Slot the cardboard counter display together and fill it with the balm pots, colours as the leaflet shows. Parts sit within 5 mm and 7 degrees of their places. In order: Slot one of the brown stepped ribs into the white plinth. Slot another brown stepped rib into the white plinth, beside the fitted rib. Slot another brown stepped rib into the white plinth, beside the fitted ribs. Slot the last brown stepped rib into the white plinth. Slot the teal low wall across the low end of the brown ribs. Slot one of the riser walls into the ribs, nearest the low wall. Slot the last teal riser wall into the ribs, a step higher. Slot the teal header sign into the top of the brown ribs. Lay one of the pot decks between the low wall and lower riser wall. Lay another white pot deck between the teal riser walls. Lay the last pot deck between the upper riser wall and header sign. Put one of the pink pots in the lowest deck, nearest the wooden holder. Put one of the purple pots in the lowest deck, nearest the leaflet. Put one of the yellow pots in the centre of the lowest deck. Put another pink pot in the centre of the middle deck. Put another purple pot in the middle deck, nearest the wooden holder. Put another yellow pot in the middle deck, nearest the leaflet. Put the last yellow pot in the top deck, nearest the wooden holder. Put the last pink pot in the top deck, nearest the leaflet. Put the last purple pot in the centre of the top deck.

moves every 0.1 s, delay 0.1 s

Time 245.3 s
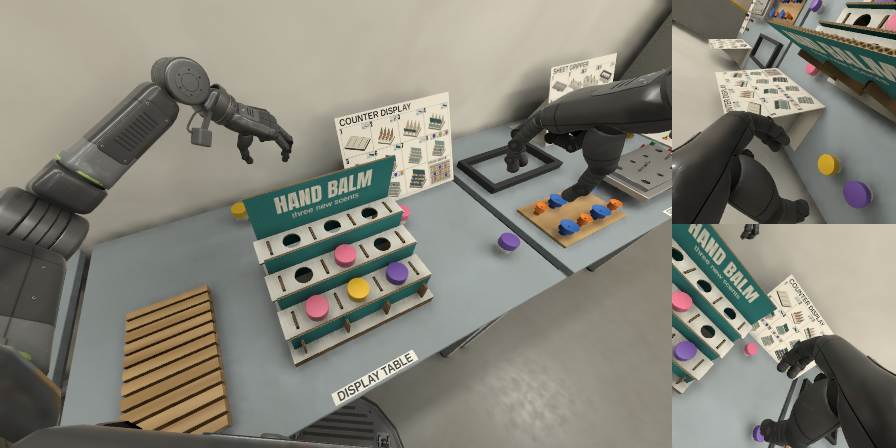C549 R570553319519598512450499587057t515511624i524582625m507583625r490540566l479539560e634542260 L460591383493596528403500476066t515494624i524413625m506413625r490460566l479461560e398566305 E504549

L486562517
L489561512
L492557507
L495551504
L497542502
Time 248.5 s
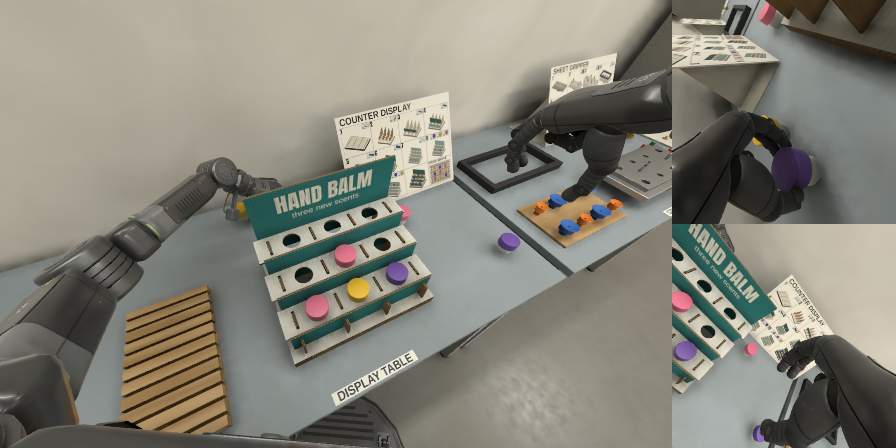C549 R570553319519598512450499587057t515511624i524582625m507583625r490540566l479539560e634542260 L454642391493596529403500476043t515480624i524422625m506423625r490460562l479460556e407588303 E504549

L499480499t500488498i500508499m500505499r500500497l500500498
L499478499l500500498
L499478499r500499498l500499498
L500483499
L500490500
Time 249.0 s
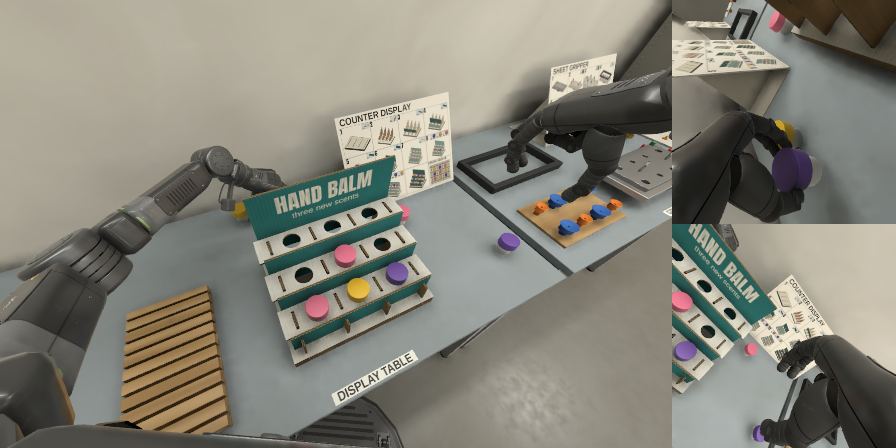C549 R570553319519598512450499587057t515511624i524582625m507583625r490540566l479539560e634542260 L454633391493595529403500476043t515481624i524423625m507423625r490460558l479459553e404584303 E504549

Lt501488498r499499499l500499499
hold
hold
L500482497r500499499
L502463495
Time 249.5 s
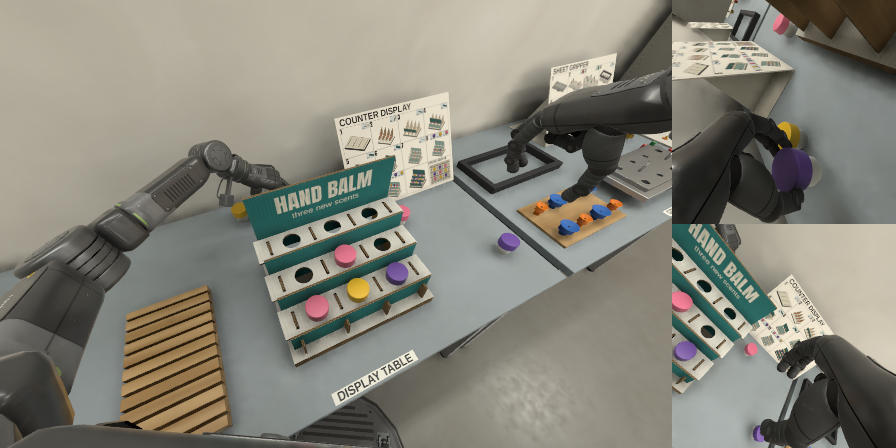C549 R570553319519598512451499587057t515511624i524582625m507583625r490540566l479539560e634542260 L454631391493596529403500476043t515481624i524423625m507423625r490458557l478458551e404583303 E504549

L506446492500500501500
L511440487499500502500
L514435482499500502500e492471505
L516434478499501502500
L518436473499501502500
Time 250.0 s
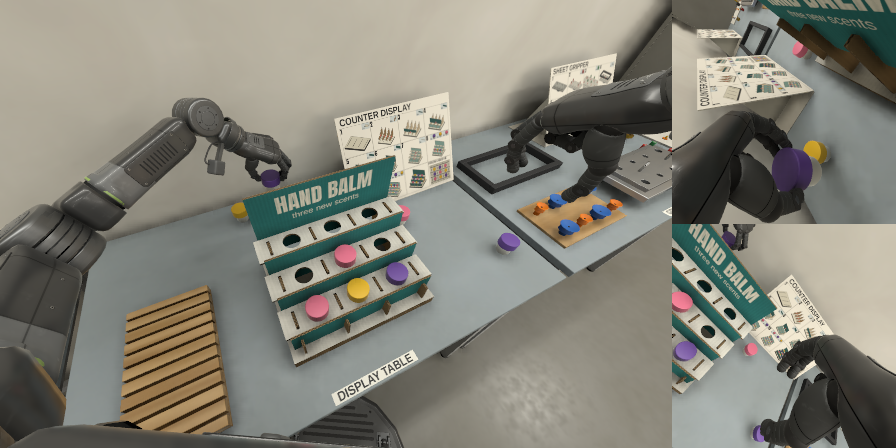C549 R570553319519598512450499587057t515511624i524582625m507583625r490540566l479539560e634543260 L459603386490595528403498476043t515481624i524423625m507423625r490458556l478458551e400573305 E504549

L520438469499501502500
L522442464500501502500
L524445460500501502500
L525450456499502501500t502487498i498507499r500499500
L526455451499502501500e504477505
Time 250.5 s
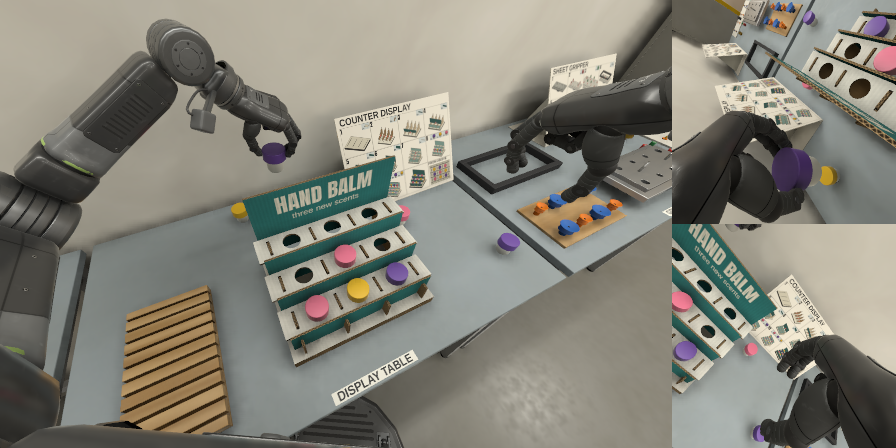C549 R570553319519598512450499587057t515511624i524582625m507583625r490540566l479539560e634543260 L470574368487595529403494477043t515481624i524423625m507423625r490458556l478458551e399560307 E504549

L526466445499502500500e499481501
L525477439500502499500
L522495437500503498500
L520512437499503497500
L515532444499503496500
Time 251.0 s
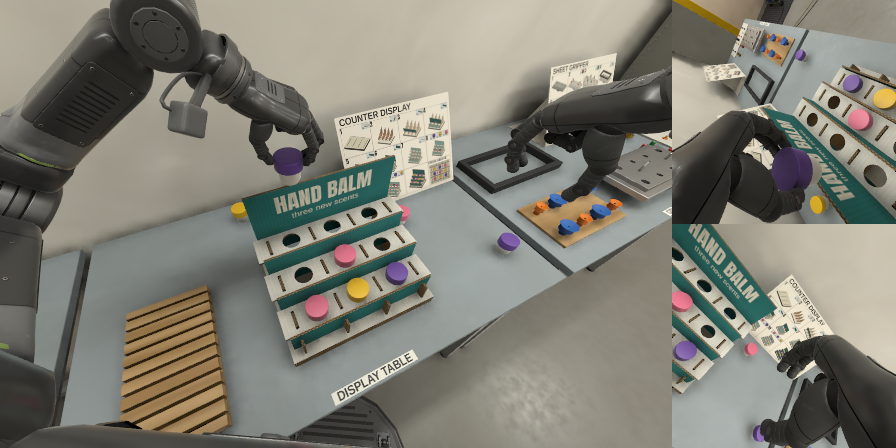C549 R570553319519598512450499587057t515511624i524582625m507583625r490540566l479539560e634542260 L482563340489595529402495481043t516481624i523423625m506423625r490457556l478458551e399553308 E504549

L509547454499502496500
L504560466499502497500
L500565477499501497500
L497563488
L495557496
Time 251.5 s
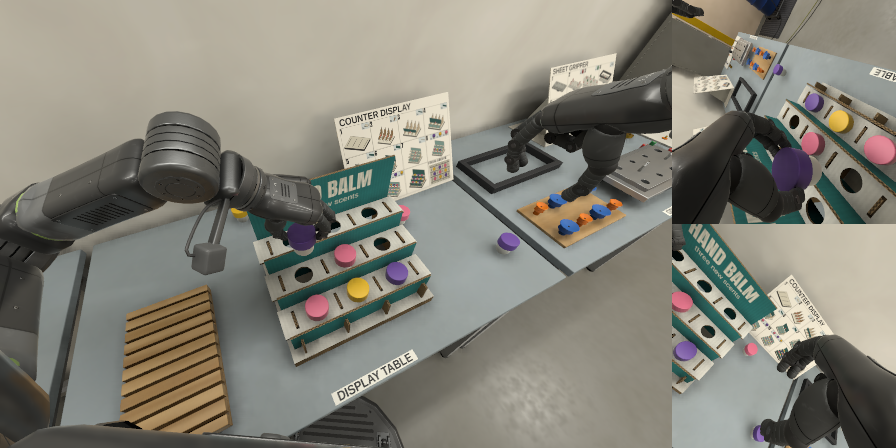C549 R570553319519598512450499587057t515511624i524582625m507583625r490540566l479539560e634542260 L486589321495596529401500484043t516481624i523423625m506423625r490457556l478458551e392566301 E504549

L495547502
L496535505
L497520504t500488498i500507499
hold
hold
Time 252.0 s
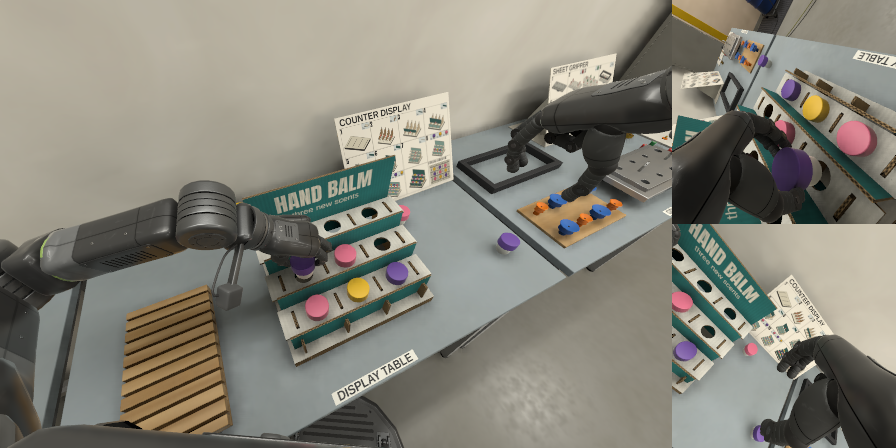C549 R570553319519598512450499587057t515511624i524582625m507583625r490540566l479539560e634542260 L484608322495596528401500484043t516481624i524423625m506423625r490457556l478458551e388577292 E504549

hold
hold
L498505502
L497511503501500501500
L497515503
L498515501
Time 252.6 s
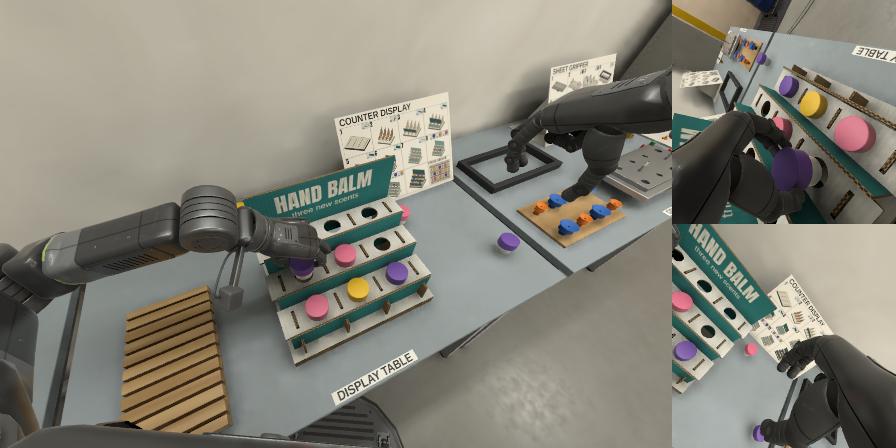C549 R570553319519598512450499587057t515511624i524582625m507583625r490540566l479539560e634542260 L484610323495596529401500484043t515481624i524423625m506423625r490457556l478458551e387578292 E504549

L499515500
L500514499
L500512499
L500509499
L499505499
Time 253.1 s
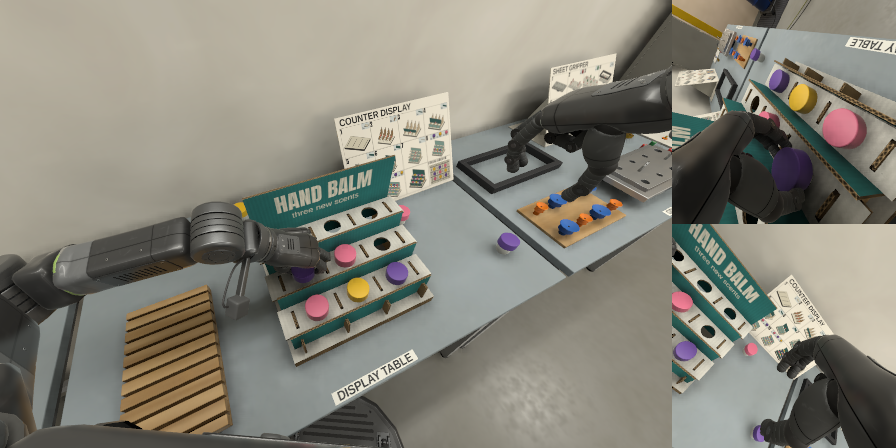C549 R570553319519598512450499587057t515511624i524582625m507583625r490540566l479539560e634542260 L484618324495595529401499484043t515481624i524423625m506423625r490457556l478458551e387581290 E504549

hold
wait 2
Lt500494499i500504500m500502500
Lt500501500i500501500m500501500
Li500499500m500499500
Lt500501500i500498500m500498500
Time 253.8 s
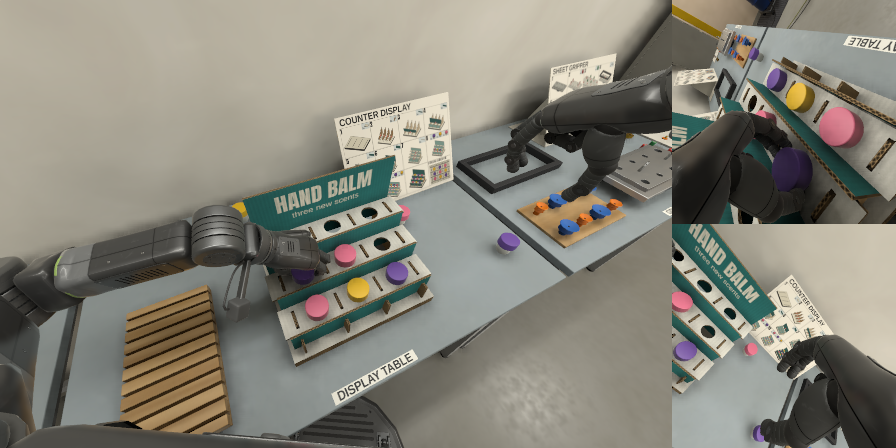C549 R570553319519598512450499587057t515511624i524582625m507583625r490540566l479539560e634542260 L483619324495595529401499484044t515482624i524422625m506423625r490457556l478458551e387582289 E504549

Lt500501500i500497500m500497500
Lt500502500i500497500m500497500
Lt500506500i500496500m500497500r500501502l501502502
Li500498500m500497500r500502506l500501503
Lr500501505l500502505
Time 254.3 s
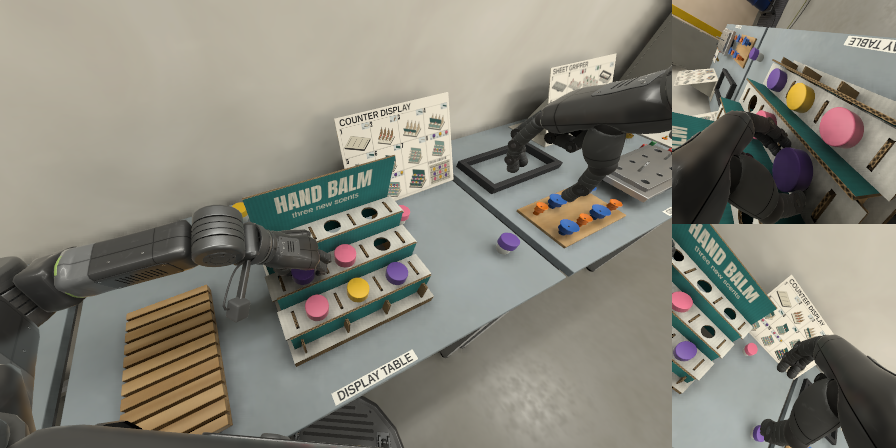C549 R570553319519598512450499587057t515511624i524582625m507583625r490540566l479539560e634542260 L483619324495595529401499484052t515485624i524418625m507419625r490457557l478458552e387582289 E504549

Lr500501503l500501503
L500497500r500500502
L500491500r500500502l500500502
L500485500r500500502e499490505
L499480499r500500502
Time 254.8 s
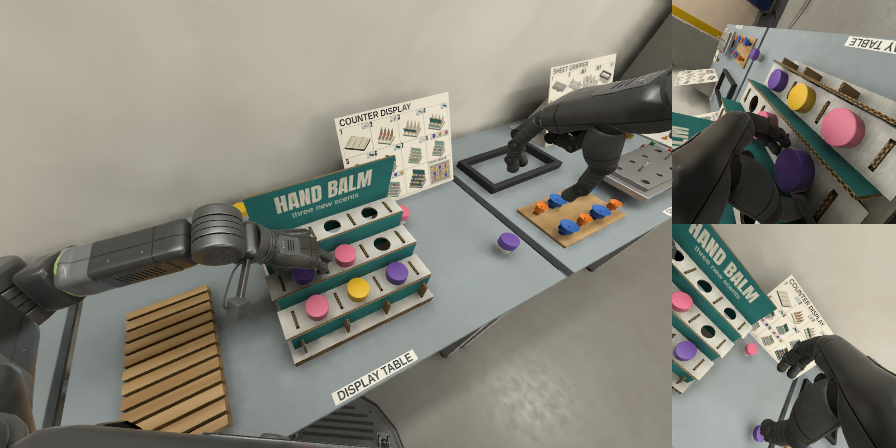C549 R570553319519598512450499587057t515511624i524582625m507583625r490540566l479539560e634542260 L483618324495595529401499484057t515489624i524417625m507417625r490459563l478460557e387581289 E504549

L499472500t500505500i500495500m500495500r500500502l501500501
L499460502499501499500l501500501
L498449506r500501501
L496439512500500498500r500501501l500501501
L494436520500499497500
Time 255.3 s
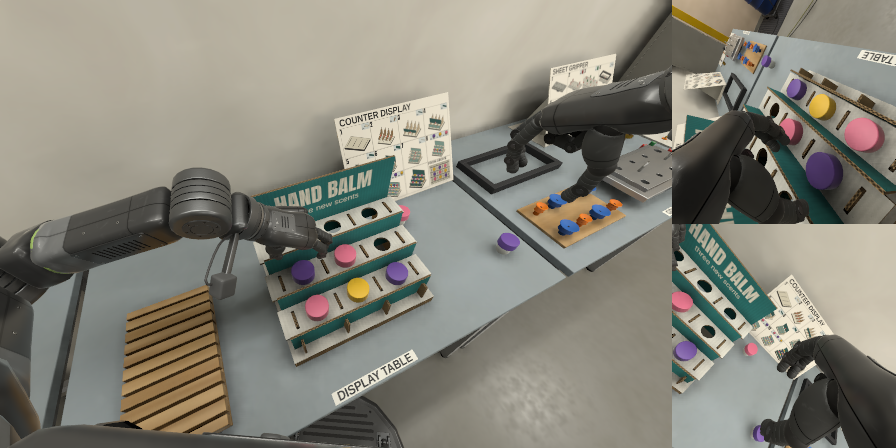C549 R570553319519598512450499587057t515511624i524582625m507583625r490540566l479539560e634543260 L483601325496596529401500485066t515493624i524413625m507413625r490459565l479460559e387573294 E504549

L491438529500499496500
L488445539500500496500
L486453549501500496500
L485465557501499496500
L485478563501499496500
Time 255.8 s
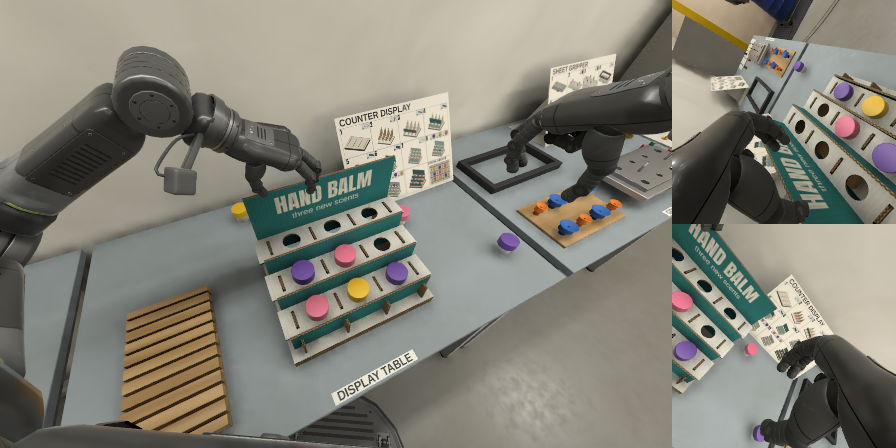C549 R570553319519597512450499587057t515511624i524582625m507583625r490540566l479539560e634543260 L479572341501596529401506484066t515494624i524413625m507412625r490460566l478461559e390562300 E504549

L485492566502499496500
L486505567503499497500
L487517565504498499500e519503514
L489528561504498500500
L492538556505498501500
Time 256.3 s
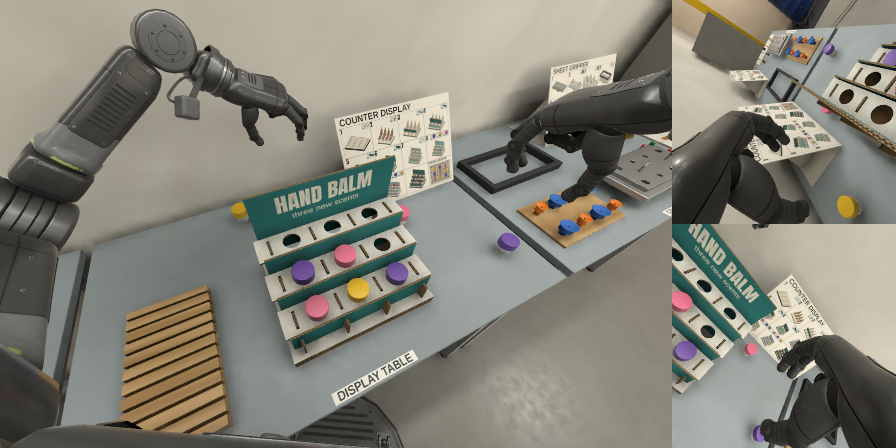C549 R570553319519597512451499587057t515511624i524582625m507583625r490540566l479539560e634543260 L473569371507595531402512483066t515494624i524413625m507412625r490460566l478461559e399561307 E504549

L495548550505497502500
L498556541506497504500
L501562532506497506500
L504566521506497506500
L506569513506497507500e512525498
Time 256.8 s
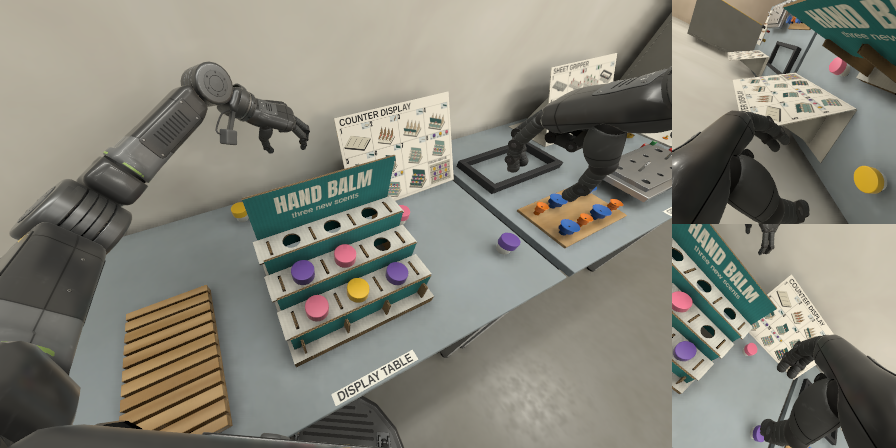C549 R570552319519598512450499587057t515511624i524582625m507583625r490540566l479539560e634542260 L470594399501592538403510480066t515494624i524413625m507412625r490460566l478461559e411569312 E504549

L506568506506497507500
L506562501505498506500
L504554498504498505500
L503543497
L501528497
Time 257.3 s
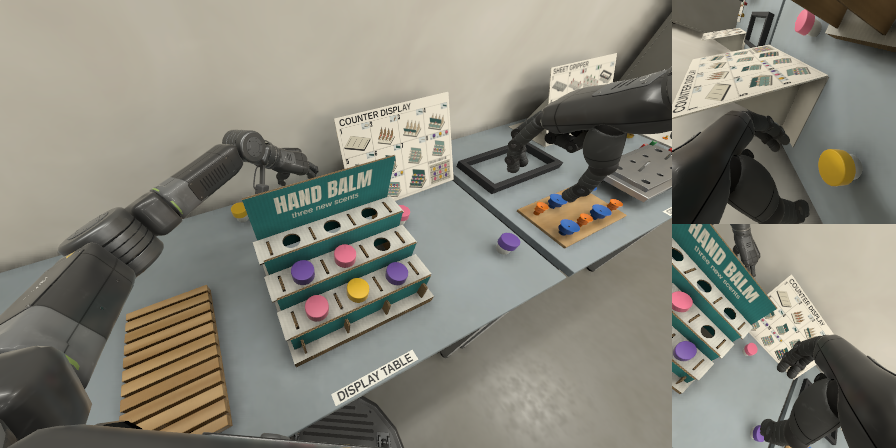C549 R570553319519598512450499587057t515511624i524582625m507583625r490540566l479539560e634542260 L473626403490589545403501476066t515494624i524413625m507412625r490460566l478461559e416581310 E504549

L500513498501500501500
hold
hold
hold
hold
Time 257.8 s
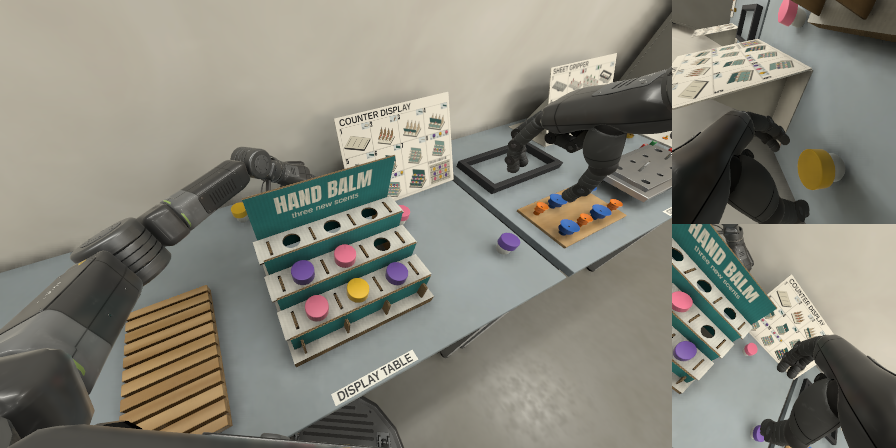C549 R570553319519598512450499587057t515511624i524582625m507583625r490540566l479539560e634542260 L473633403488588546403500476066t515494624i524413625m507412625r490460566l478461559e417585309 E504549

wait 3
L499506498
L498513497
L499517497
L499514499t500496500i500503500m500503500
L499512499i499502500m500501500
L499510499t500492500i499504500m500503500r500500498l501499499
